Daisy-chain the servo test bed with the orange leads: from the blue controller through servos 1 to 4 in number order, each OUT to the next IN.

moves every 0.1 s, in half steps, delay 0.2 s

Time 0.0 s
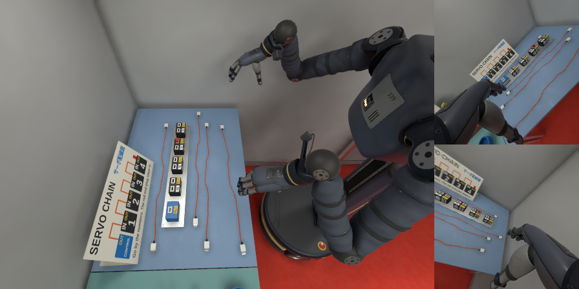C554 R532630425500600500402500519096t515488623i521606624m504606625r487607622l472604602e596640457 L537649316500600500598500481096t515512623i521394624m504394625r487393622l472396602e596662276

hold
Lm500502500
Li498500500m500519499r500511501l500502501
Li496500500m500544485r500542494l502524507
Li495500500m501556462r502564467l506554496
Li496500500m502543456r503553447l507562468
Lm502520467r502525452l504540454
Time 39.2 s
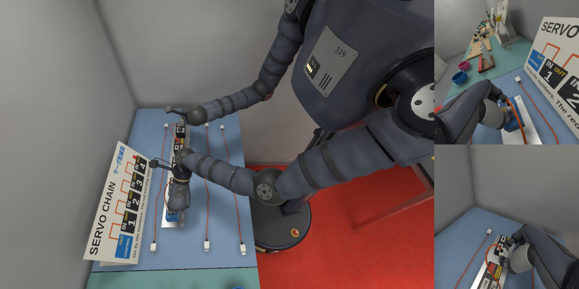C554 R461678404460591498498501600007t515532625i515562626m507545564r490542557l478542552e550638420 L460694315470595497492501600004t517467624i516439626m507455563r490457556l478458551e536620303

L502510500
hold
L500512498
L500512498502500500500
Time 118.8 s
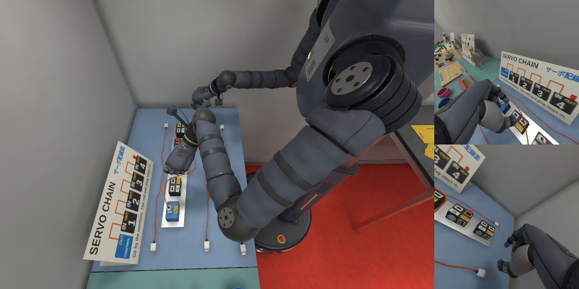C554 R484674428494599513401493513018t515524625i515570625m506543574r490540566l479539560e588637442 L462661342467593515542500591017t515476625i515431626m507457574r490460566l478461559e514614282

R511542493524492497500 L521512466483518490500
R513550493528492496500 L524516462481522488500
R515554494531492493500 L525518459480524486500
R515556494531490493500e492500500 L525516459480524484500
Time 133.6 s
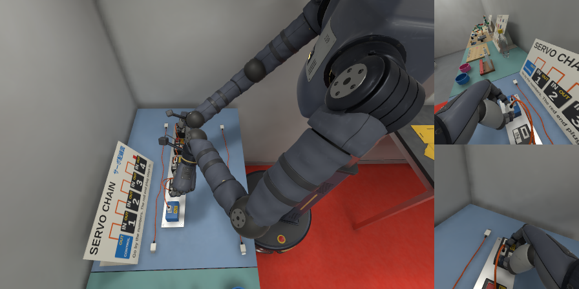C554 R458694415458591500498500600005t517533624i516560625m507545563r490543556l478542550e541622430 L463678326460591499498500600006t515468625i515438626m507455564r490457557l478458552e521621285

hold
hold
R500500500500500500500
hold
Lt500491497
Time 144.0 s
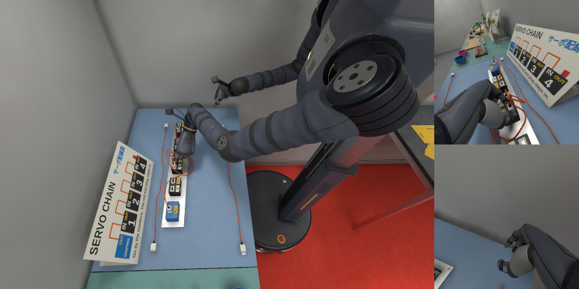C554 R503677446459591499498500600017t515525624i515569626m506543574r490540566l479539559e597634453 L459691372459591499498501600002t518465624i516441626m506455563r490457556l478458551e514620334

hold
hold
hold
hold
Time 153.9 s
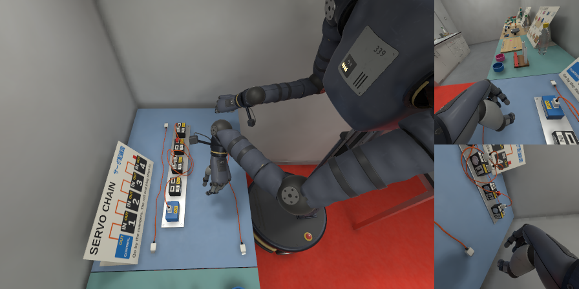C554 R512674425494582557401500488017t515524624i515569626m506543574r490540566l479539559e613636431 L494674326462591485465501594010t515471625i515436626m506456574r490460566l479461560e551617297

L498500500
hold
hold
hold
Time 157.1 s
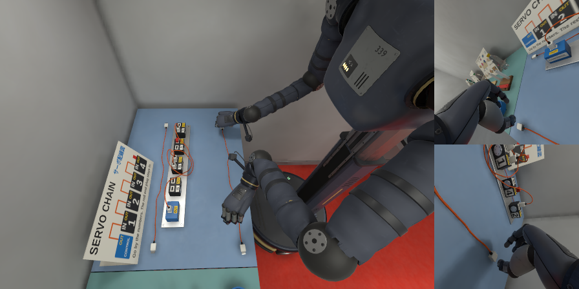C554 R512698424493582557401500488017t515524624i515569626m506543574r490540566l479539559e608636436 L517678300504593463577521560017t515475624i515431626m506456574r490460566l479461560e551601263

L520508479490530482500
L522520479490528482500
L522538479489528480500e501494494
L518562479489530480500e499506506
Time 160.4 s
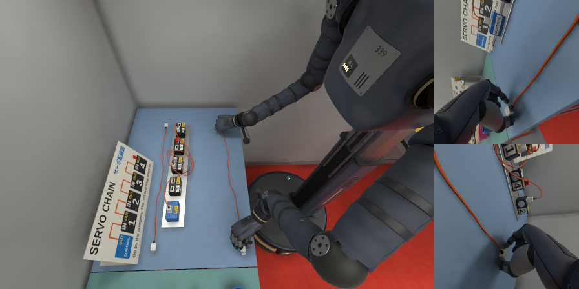C554 R511708428493582557401499488014t514526624i515567626m506543574r490540566l479539559e606637435 L527708285506582443599500511013t514473625i515433626m506456574r490460566l479461560e557607262

R502502501i501491499 Lt501495500i501507500
Rt501500500i501494499 Lt500499500i501505499
Rt501506498i502491497m500500499r500500499 Lt500494498i501509497m500500499r500500499l500500499
Rt501512496i502486495m500500497r500500497l501500498 Lt501488496i502515495m500500497r500500497l500500497
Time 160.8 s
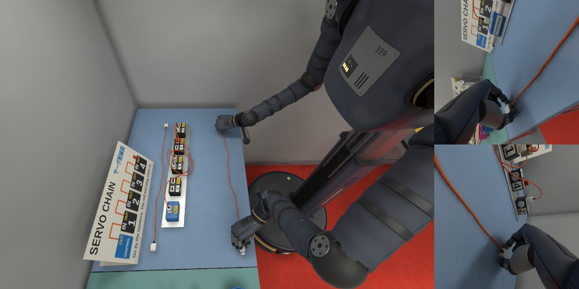C554 R511708428493582557401499488007t515531625i515562626m506543574r490540566l479539559e606637435 L527708285506582443599500511007t515468625i515437627m506456574r490460566l479461560e557607262

Rt502518495i503483494 Lt502483494i503517494
Rt502517495m500500497r500500497l501500497 Lm500500497r500500497
Rm500500497r500500497l501500497 Lt502483495i503517494m500500497r500500497l501499497
Rm500500497 Lm500500497
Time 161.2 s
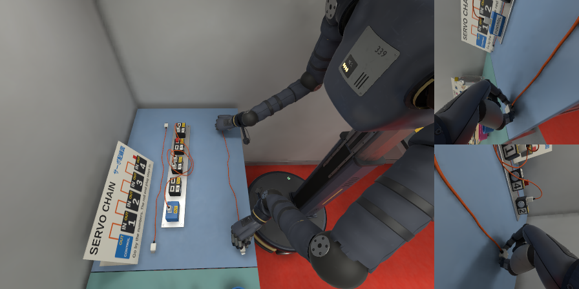C554 R511708428493582557401499488006t515531624i516560626m506544572r490540563l479539558e606637435 L527708285506582443599500511005t515468624i515439626m506456572r490460563l479461557e557607262

Rm500500497r500500497l500500498 Lm500500497r500500497
Rm500500497r500500497l500500498 Lm500500497r500500497l500500498
R502498500 L502498500
R500474500498504500500m500500497r499501497l500501498 L500474502500498502500t502484495m500500497r500499497l500500498
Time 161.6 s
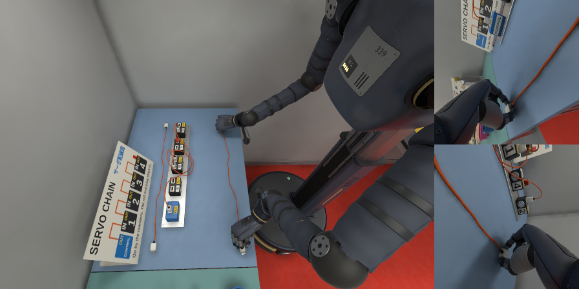C554 R511708428493582557401499488006t515531624i516560626m506544568r491540560l479539555e606637435 L527708285506582443599500511005t515467624i516439626m506456568r491460560l479460555e557607262

R498446500495508503500t502514496i502486495m500500497l500501498 L497448503503494503500t501487496i502515495m500500497l500499498
R496432499490516509500t501509497i501491497 L492432508509484510500t501491497i501510497
R494430499484526512500t501507498i500493498m500501498r500502499l500501499e512500491 L489428515512474516500t501489497i502512497m500499497r499499499e497474478
R491432498483530514500t501508498i501492498e500498500 L488434519514472517500t501487496i502513496l500499499e497478486
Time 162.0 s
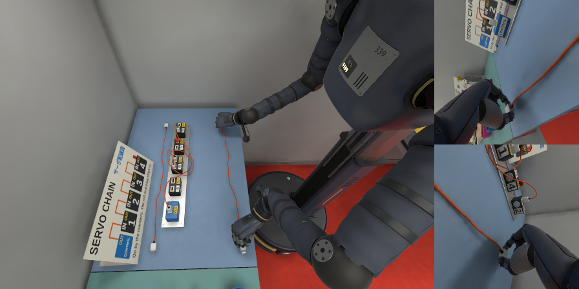C554 R511702428493583556400498491006t515531624i516560626m506544565r490541557l479540552e608637436 L527702285507583444599501513005t515468624i516439626m506455565r491460557l479460552e557604259

R489440498483530514500l500501500e496500499 L486440520514472517500t502485496i503515495r499498499e500486490
R487452497481530515500t502510497i502490497e492504492 L485452522514470517500t502484495i503516494e500496498
R486464495481530515500t501509498i501492498l500501500e487504497 L483464524514470517500t502483495i503517494
R486476495483528514500t501508498e481502498 L482476529514472517500t502485495i502514495
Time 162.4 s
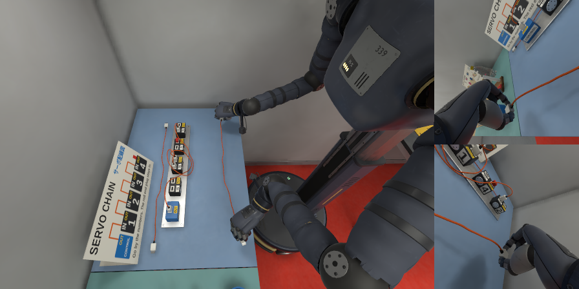C554 R510688427495589546402488513007t515531624i515560626m506545564r490542556l478541551e609636435 L524688289506589455594511534006t515468624i516439626m506454562r490458556l478458551e557600255

R486486495483528514500e479502499 L481486533514472517500t501490497i500509497
R486490495483530514500m500500501l501500500e479504497 L479490534514472517500t501492498i500508498m500501501
R485492495483530514500r500500501e477502499 L479490534512472518500r500500501
R485492495483530514500e477502497 L481492533515472519500l500501501
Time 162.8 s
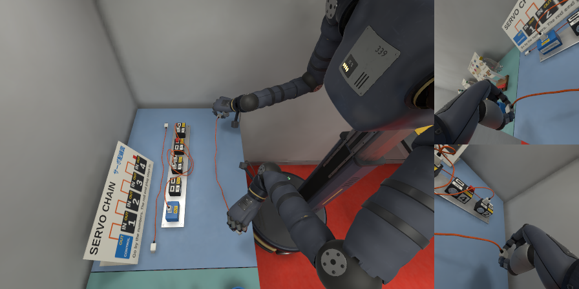C554 R506682425493594532411480540007t515531624i515560626m506545563r490542556l478542551e605637434 L519682297502595467580518558006t515468624i516439626m506454562r490457556l478458551e556603259

R486490495483528514500e477502499 L481492533515472519500i501509497m500500501
R488492493482528512500e479502497 L481492533514472517500
R486492495481530515500e477500499 L480492536514472517500
R486492495481530515500e479500497 L479492534515472519500
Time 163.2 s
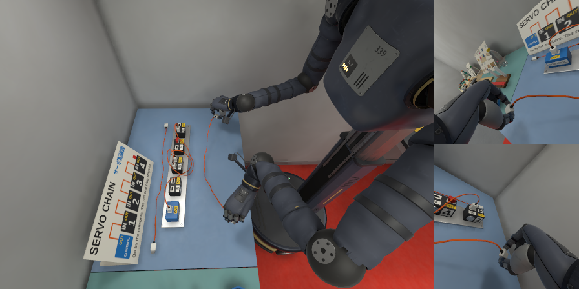C554 R503680424489597522423478559007t515531624i515560626m506545564r490542557l479542552e601637434 L515680304495597476564521573006t515468625i516439626m506455563r490458557l478459552e555606263

R485492495483528514500e477502499 L481492533514472517500
R486492493483528514500e477502497 L481492533514472517500
R486492493483530514500e477500499 L481492533515472519500
R488492493480530513500e479498497 L481492533515472519500
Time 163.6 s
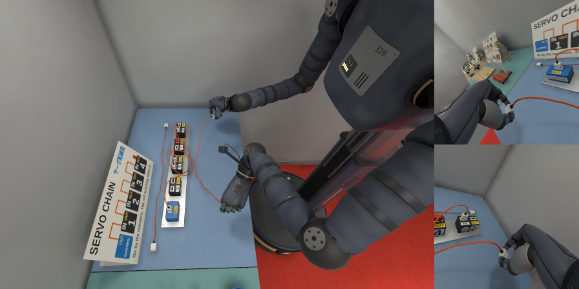C554 R500678422482598512441480578007t515531624i515560626m506545564r490542557l479542552e596638434 L510678312486598485544519588006t515468625i515439626m506455564r490458557l478459552e554611270

R486492495481528515500e479498499 L481492533514472517500
R486494495483528514500e479500497 L481494535514472517500
R488494494483530514500e477500499 L481494535515472519500
R488492493483530514500e483500490 L481492535515472519500
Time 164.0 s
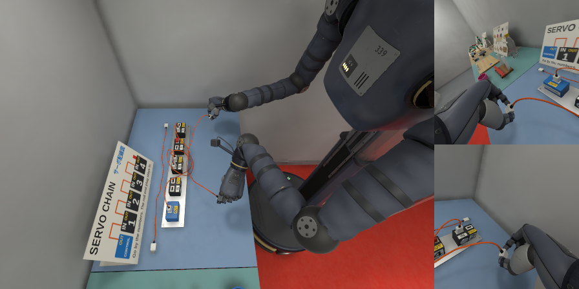C554 R496676421473596503462487592007t515531624i515560626m506545564r490542557l479542552e591637433 L506676319475597492521513597006t515468625i515439626m506455564r490458557l478459552e554614277

R486492493482528512500e485500487 L483492533514472517500
R490494494486522509500e486498495 L486494526511480512500
R495496497491514506500e490498502 L490496517506488509500
L496498509503494505500
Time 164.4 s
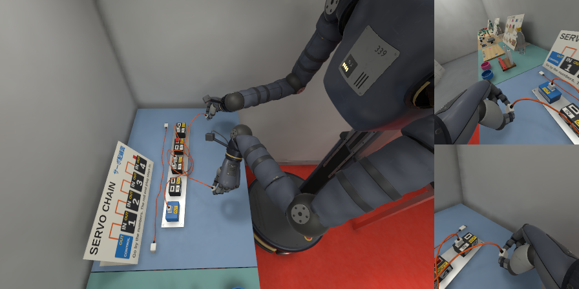C554 R493675419462592497487498599007t515531624i515560626m506545564r490542557l479542552e586637431 L501675328462592496496502600006t515468625i515439626m506455564r490458557l478459552e554618287

L500500502
R500500500500500502500
hold
Lt502491498i501508498m500500501l501500500
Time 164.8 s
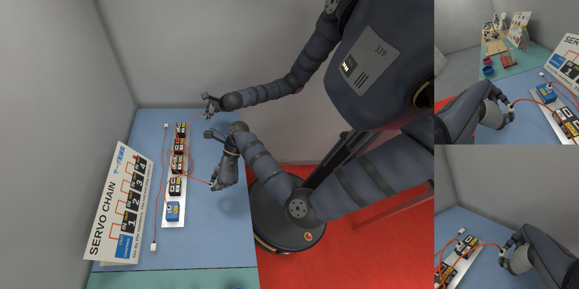C554 R492674418460591496491500600007t515531624i515560626m506545564r490542557l479542552e586637432 L500674330460591497492500600006t515468625i515439626m506455564r490458557l478459552e554618289

B501500500
B509500498
B523500493
B537500488
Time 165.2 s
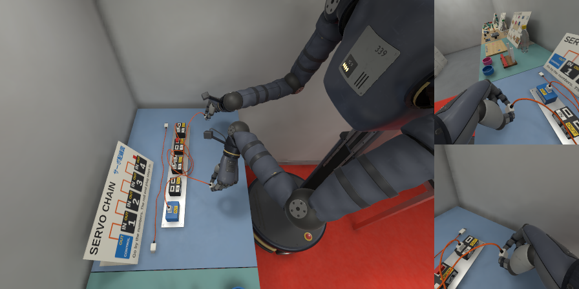C554 R492674418459591496491500600007t515531624i515560626m506545564r490542557l479542552e584637431 L499674330459591497492500600006t516468625i515438626m506455564r490458557l478459552e552618288

B548499485
B553499484
B551499486
B543499488
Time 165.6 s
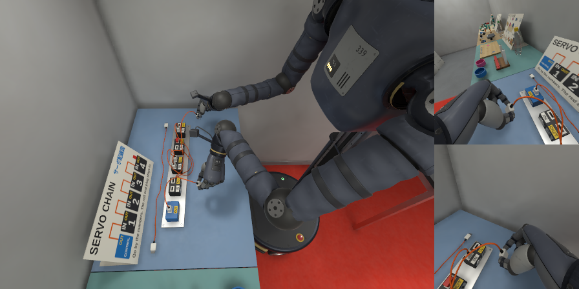C554 R479674421459591497494500600007t515531624i515560626m506545564r490542557l479542552e573637431 L484674332459591498495500600006t516468625i515438626m506455564r490458557l478459552e537618289

B531499491
B516500497
hold
hold
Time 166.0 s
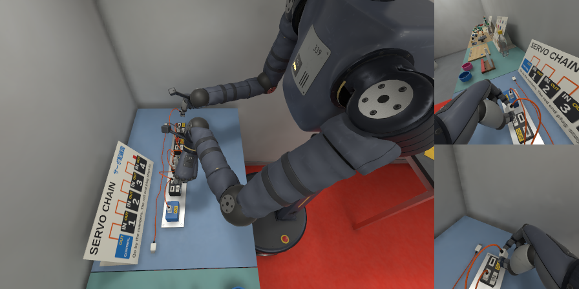C554 R461675425459591499498500600007t515531624i515560626m506545564r490542557l479542552e557637432 L463675336460592499499500600006t516468625i515438626m506455564r490458557l478459552e515618291

hold
hold
hold
hold
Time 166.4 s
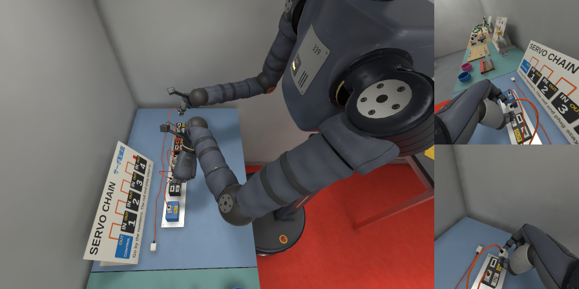C554 R461674425459591499498500600007t515531624i515560626m506545564r490542557l479542552e556637432 L463674336459591499499500600006t516468625i515438626m506455564r490458557l478459552e514618291

hold
hold
Lt500492497
hold
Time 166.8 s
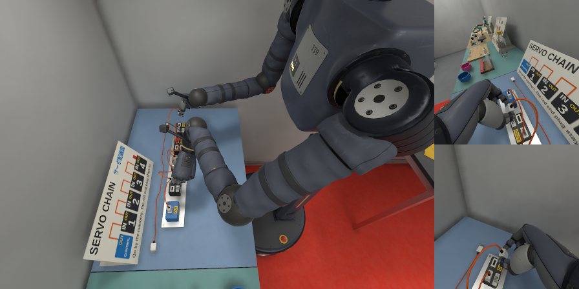C554 R461674425459591499497500600007t515531624i515560626m506545564r490542557l479542552e555637432 L463674335459591499499500600006t516468625i515438626m506455564r490458557l478459552e514618291

hold
hold
hold
hold
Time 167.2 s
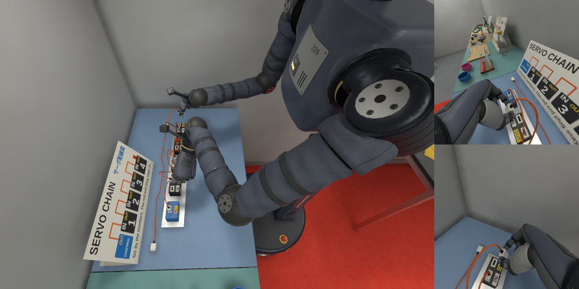C554 R461675425459591499497500600007t515531624i515560626m506545564r490542557l479542552e555637432 L463674335460591499499500600006t515468624i515438626m506455564r490458557l478459552e514618291

R500506500 L500502500
R497540497 L498516499
R497568495e488496509 L498528499500498500500
R498550499t500508498i501491497e484494518 L500520498
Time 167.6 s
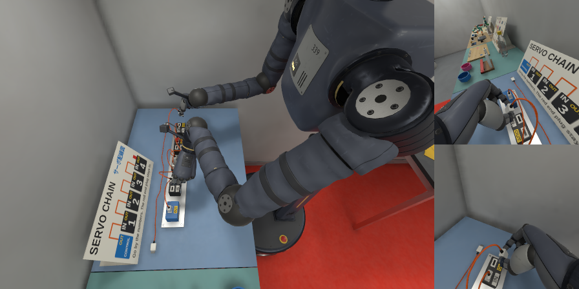C554 R461675425459591499497500600007t515531624i515560626m506545564r490542557l479542552e556637432 L463674335459591499499500600006t515468624i515438626m506455564r490458557l478459552e514618291

R499516502t500510497i502489496m500500499r500500499e492498510
R500500500500500498500t500508498i501491497
R502498500t501507498
R501498498500500500500t501508498i501492498 L500500500
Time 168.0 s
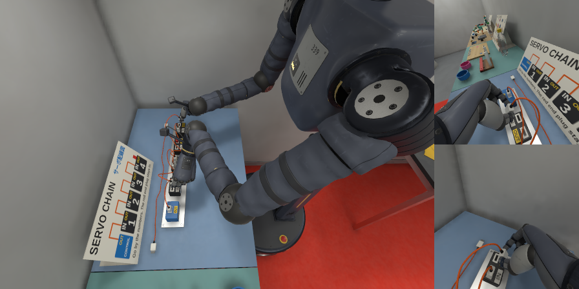C554 R460685424459591499498500600007t515531624i515560626m506545564r490542557l479542552e554637433 L462678335460591499498500600006t515468624i515438626m506455564r490458557l478459552e515619292

R500500500m500500501r499500500
hold
hold
hold
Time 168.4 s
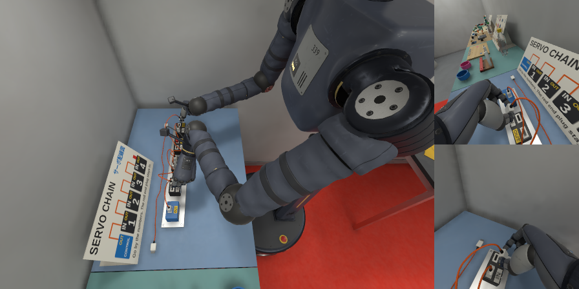C554 R460685424459591499498500600007t515531624i515560626m506545564r490542557l479542551e554637433 L462678335459591499498500600006t515468624i515438626m506455564r490458557l478459552e515619292

hold
R485510499
R471522500
R467526501502500500500
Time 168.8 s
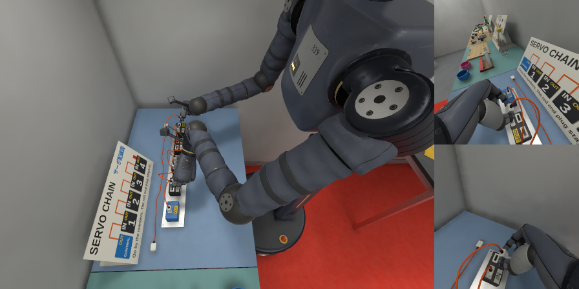C554 R459686424459591499498500600007t515531624i515560626m506545564r490542557l479542551e552637433 L462678335459591499498500600006t515468624i515438626m506455564r490458557l478459552e515619292

R467520501t501510498i501491497
R482510500t502511497i502489496m500500499r500501500
R494502499t502509498i502491497r500501499
Rt501508498i501492498
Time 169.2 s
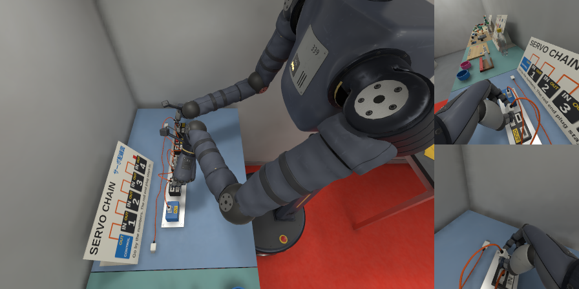C554 R453690424460592500498499600007t515531624i515560626m506545564r490542557l479542551e547636430 L462678335460591499498500600006t515468624i515438626m506455564r490458557l478459552e515619292

hold
Rr500500501
Rt501509498i502490497m500500501
R502504500t501514496i502486495e496498509
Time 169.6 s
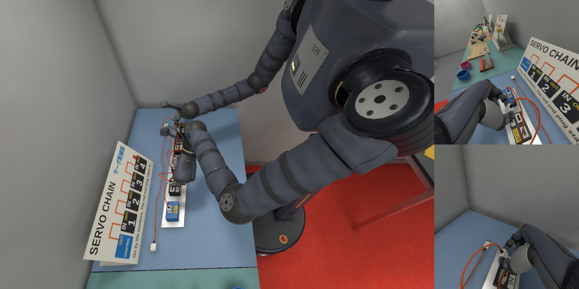C554 R453690424460591500498499600007t515531624i515560626m506545563r490543556l478542551e547636430 L462678335459591499498500600006t515468624i515438626m506455564r490458557l478459552e515619292

R502506500i503485495m501500500r500500499e494496512
R500508500t501515495i502483494m500500499e496496507
R500508500 Lt500493498i502510497
R508504500
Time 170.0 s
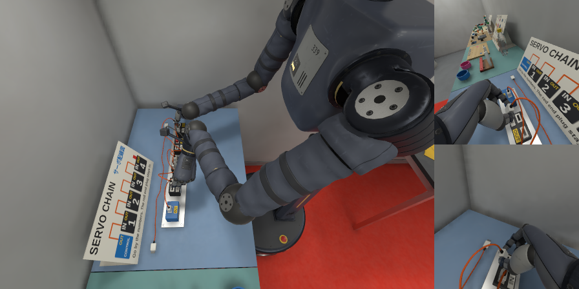C554 R453691424460591500498499600006t515531624i516560626m507545564r490543557l479542551e546636431 L462678335459591499498500600006t515468624i515438626m506455564r490458557l478459552e515619292

R514504499t502518494i504481493
R516502500t502521493i504478491
R516502500t502524491i505475489
R516502500t502527490i504472487
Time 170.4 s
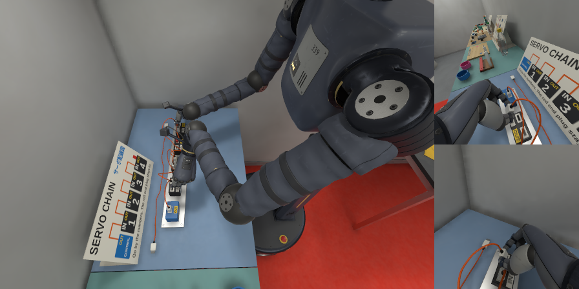C554 R455691424459591500498499600006t516531624i517559626m506545563r490543556l479542551e547636432 L462678335459591499498500600006t515468624i516439626m506455564r490458557l478459552e515619292

R518504500t502530488i506470486
Rt502531487i506469484l500500499
Rt502531487
hold
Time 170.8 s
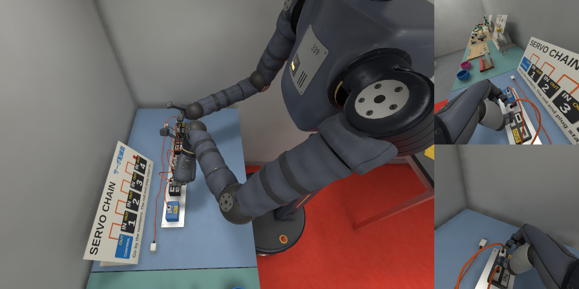C554 R457691424459591500498499600006t516531624i516559626m506545563r490543556l479542551e549636433 L462678335460591499498500600006t515468624i516439626m506455564r490458557l478459552e515619292

hold
hold
hold
hold
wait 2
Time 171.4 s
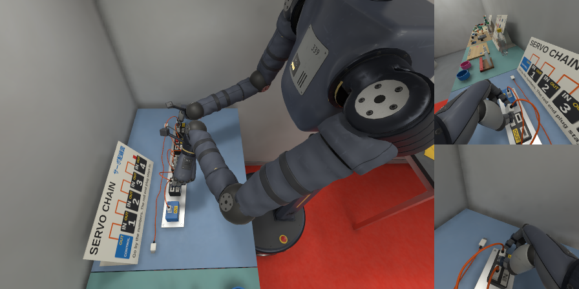C554 R457691424459591500498499600006t517532624i516559626m506545563r490543556l478542550e550636433 L462678335459591499498500600006t515468624i516439626m506455564r490458557l478459552e515619292

hold
R506504501
R508504500 Lt502492498
hold
R506504501
hold
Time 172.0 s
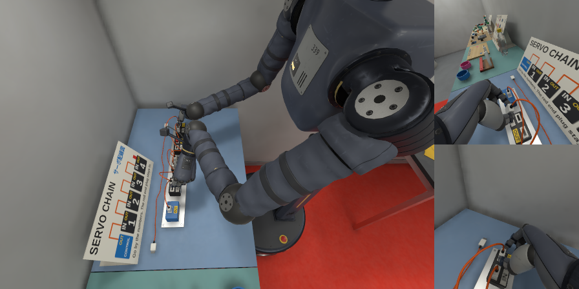C554 R457691424459591500498499600006t517532624i517559626m506545563r490543556l478542550e550636433 L462678335459591499498500600006t516468624i516439626m506455564r490458557l478459552e515619292

hold
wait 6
R504506501t503531487
R504510501
R506514501
